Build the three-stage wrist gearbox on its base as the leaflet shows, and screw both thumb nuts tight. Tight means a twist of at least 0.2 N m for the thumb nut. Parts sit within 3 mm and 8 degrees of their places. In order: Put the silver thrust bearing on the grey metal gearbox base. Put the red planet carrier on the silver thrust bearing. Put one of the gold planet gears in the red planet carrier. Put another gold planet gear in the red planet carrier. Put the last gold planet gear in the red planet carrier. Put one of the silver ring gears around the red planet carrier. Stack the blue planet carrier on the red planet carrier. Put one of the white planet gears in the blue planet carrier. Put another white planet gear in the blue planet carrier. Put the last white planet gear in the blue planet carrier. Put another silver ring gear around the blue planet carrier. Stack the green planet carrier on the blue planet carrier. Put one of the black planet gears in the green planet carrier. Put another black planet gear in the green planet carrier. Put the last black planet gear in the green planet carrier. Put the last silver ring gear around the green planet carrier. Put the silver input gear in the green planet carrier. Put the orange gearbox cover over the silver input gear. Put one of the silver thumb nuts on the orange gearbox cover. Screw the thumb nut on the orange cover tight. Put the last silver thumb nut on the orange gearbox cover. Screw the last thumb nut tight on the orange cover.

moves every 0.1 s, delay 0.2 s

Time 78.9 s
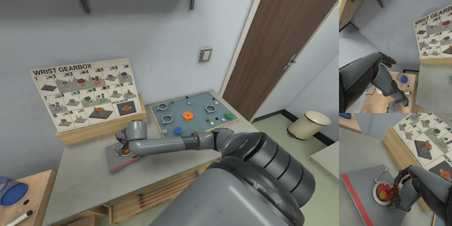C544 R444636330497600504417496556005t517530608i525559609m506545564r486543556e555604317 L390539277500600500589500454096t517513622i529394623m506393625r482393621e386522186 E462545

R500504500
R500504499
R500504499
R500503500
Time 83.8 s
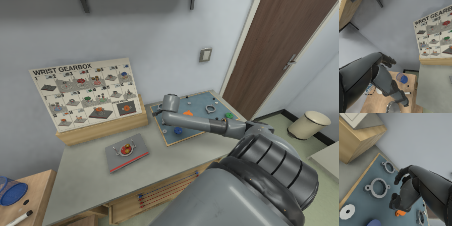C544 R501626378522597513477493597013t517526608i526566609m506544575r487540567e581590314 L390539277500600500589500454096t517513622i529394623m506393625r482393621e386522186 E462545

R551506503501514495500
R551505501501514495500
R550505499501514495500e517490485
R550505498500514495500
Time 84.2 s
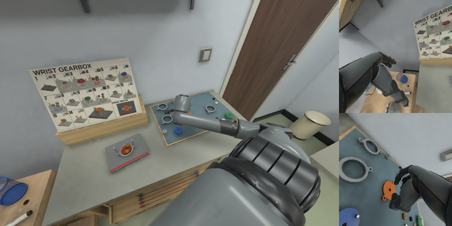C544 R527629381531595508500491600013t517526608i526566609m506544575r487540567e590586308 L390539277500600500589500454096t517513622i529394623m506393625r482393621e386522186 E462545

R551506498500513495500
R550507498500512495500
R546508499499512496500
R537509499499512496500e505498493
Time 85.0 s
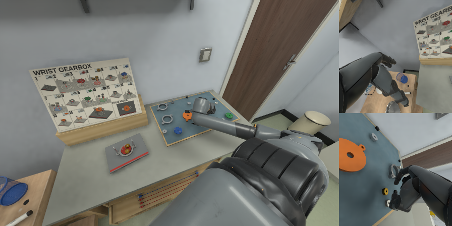C544 R564636380543590494535490593013t517526608i526566609m506544575r487540567e600582297 L390539277500600500589500454096t517513622i529394623m506393625r482393621e386522187 E462545

hold
hold
hold
R499500500
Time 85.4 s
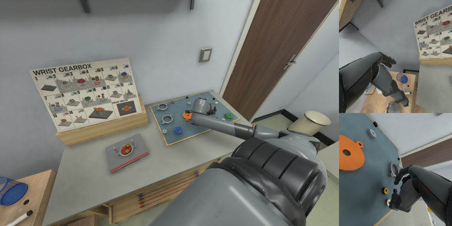C544 R565636380544590493537490592013t517526608i526566609m506544575r487540567e600583298 L390539277500600500589500454096t517513622i529394623m506393625r482393621e386522187 E462545

hold
R499500500
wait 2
R501509500t500499500i500502500
R501518500500499501500
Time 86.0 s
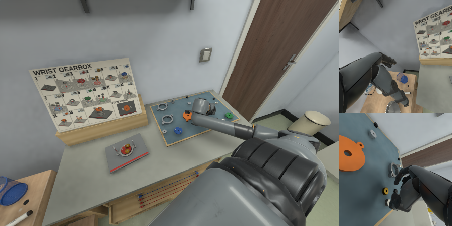C544 R564636380544590493537490592013t517526608i526566609m506544575r487540567e599583298 L390539277500600500589500454096t517513622i529394623m506393625r482393621e386522187 E462545

R501520500
R500517499
R500509499
R500503500
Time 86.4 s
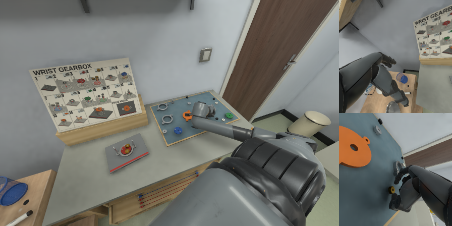C544 R565643380543590493536490593015t517525608i526568609m506544575r487540567e599585297 L390539277500600500589500454096t517513622i529394623m506393625r482393621e386522186 E462545

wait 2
Rt500503500i500497500
Rt500505500i499495500
hold
Ri499495500
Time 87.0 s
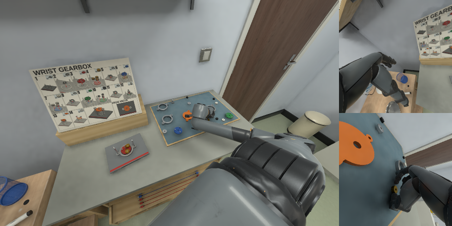C544 R565645380543590493536490593014t517525608i526568609m506544575r487540567e598586297 L390539277500600500589500454096t517513622i529394623m506393625r482393621e386522186 E462545

Ri499495500
Rt500501500i499495500
Rt500498499i500498499
Rt501502498i500497497m500500498r500500498
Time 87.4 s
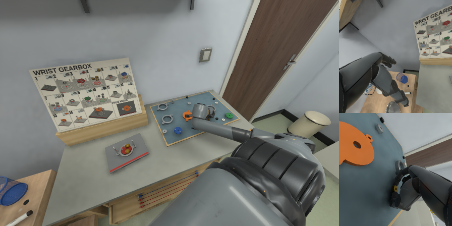C544 R565645380543590493536490593007t517529608i525562609m506544575r487540567e598586297 L390539277500600500589500454096t517513622i529394623m506393625r482393621e386522187 E462545

Rt501506497i499494496m500500497r500500497
Rt501509497
Rt501509497i499492497m500500497r500500497
R500498499m500500497r500500497
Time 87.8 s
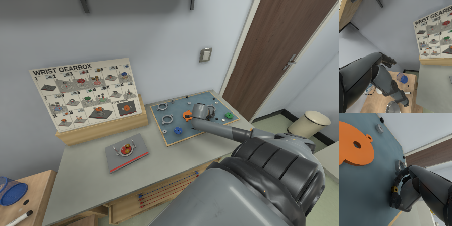C544 R565645380543590493536490593006t517529607i525559608m506544573r487540565e598586297 L390539277500600500589500454096t517513622i529394623m506393625r482393621e386522186 E462545

R499492499t502509497i499491496m500500497
R497485499500499500500m500500497r500500497e503492503
R488481498500497500500m500500497
R477480496500496500500
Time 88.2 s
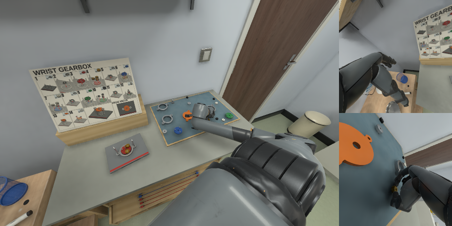C544 R564643380543590493536490593005t516530607i525559609m506544570r487540562e598585297 L390539277500600500589500454096t517513622i529394623m506393625r482393621e386522186 E462545

R464482493499495500500m500500497r500501497
R456486491499495499500
R452490491500494499500
R451493491500494500500t502510496i499490495m500501498r500501499
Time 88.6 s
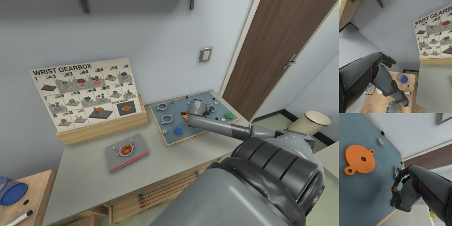C544 R555635378543590495531490595005t516530607i525559609m506544567r487541559e597584300 L390539277500600500589500454096t517513622i529394623m506393625r482393621e386522187 E462545

R452493491500494501500e477510520
R452493490500494501500r500501499
R452493489500494500500
R452494488499494500500
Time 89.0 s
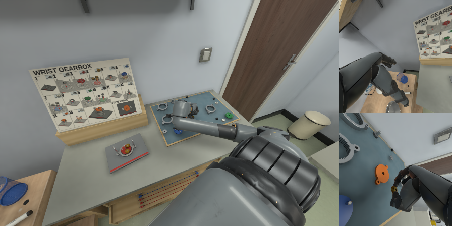C544 R534631374544590500522490597005t516530607i525559609m506545564r487542557e588589308 L390539277500600500589500454096t517513622i529394623m506393625r482393621e386522186 E462545

R453494487499494500500
R453493486500494501500e470503519
R452492484500493501500e476469540
R453493482500493501500e475446551
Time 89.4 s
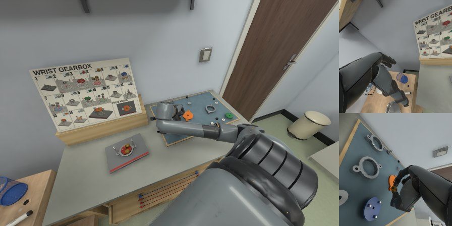C544 R513628369544590503513490599005t516530607i525559609m506545564r486543556e574596315 L390539277500600500589500454096t517513622i529394623m506393625r482393621e386522186 E462545

R457493481499494500500e469447544
R458493479499494500500e462457533
R457493477499494501500e459465525
R457493475499494501500e457470519
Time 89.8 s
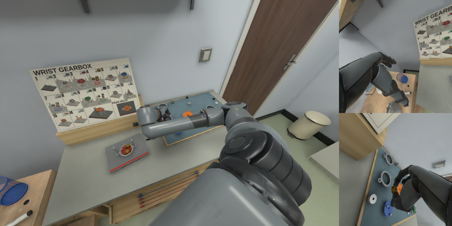C545 R492626361544590509503489599005t516530607i525559609m506545564r486543556e561579333 L390539277500600500589500454096t517513622i529394623m506393625r482393621e386522186 E462545

R458493474499494501500e455475513
R459492473499494501500e455478508
R459493472499494500500e453482503
R459493472499494500500e454485499
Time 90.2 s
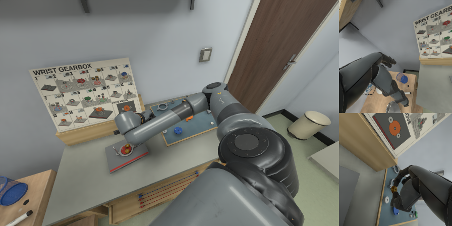C544 R474622351542590513494489599005t516530607i525559609m506545564r486543556e542565342 L390539277500600500589500454096t517513622i529394623m506393625r482393621e386522187 E462545

R460493471499494501500e455488495
R460494471500494501500e455485492
R462497472500494500500e454478489
R465502474499494500500e456474486
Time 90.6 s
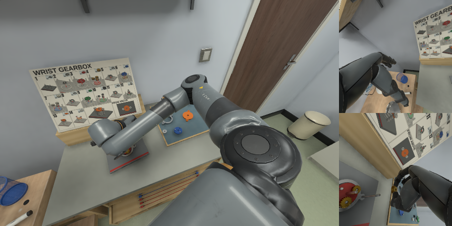C544 R456619338541590516485490598005t516530607i525559609m506545564r486543556e521559341 L390539277500600500589500454096t517513622i529394623m506393625r482393621e386522187 E462545

R474508481499495501500e467481487
R483513488500495501500e477489490
R492517494e486493492
R499517498e491495495
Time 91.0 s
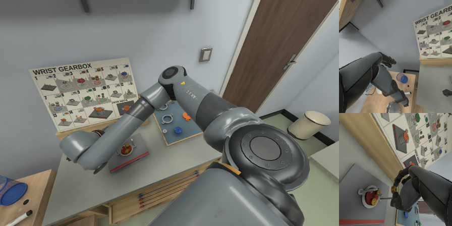C544 R441620328540590519477490597005t516530607i525559609m506545564r486543556e503549336 L390539278500600500589500454096t517513622i529394623m506393625r482393621e386522187 E462545

R501510500e495495498
R501504500t503508497i499492496
Rt503507497i499493496
Rt503504499i500495498m500500499
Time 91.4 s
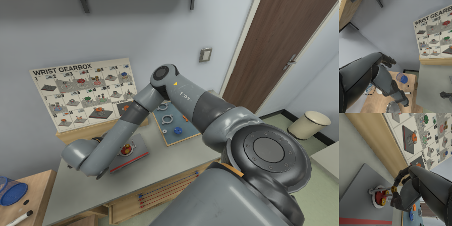C545 R439627326539590520474490596005t516530607i525559609m506545564r486543556e498547333 L390540277500600500589500454096t517513622i529394623m506393625r482393621e386522186 E462545

R500500500
R500502500
R500504500t501505498
R500505500
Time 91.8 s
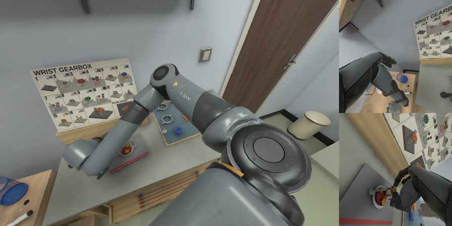C544 R439627326539590520474490596006t517530608i525559609m506545563r486543556e498547333 L390540277500600500589500454096t517513622i529394623m506393625r482393621e386522186 E462545

R500506500
R500506500
R500506499
R500505499
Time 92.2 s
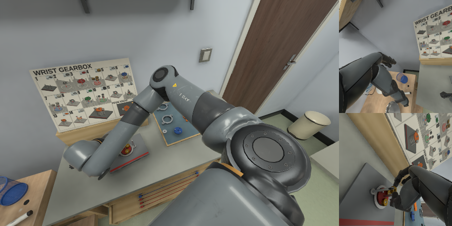C544 R439629326539590520475489596006t517530608i525559609m506545563r486543556e498548332 L390540277500600500589500454096t517513622i529394623m506393625r482393621e386522186 E462545

R500505500
R500505500
R500506500
R501506500
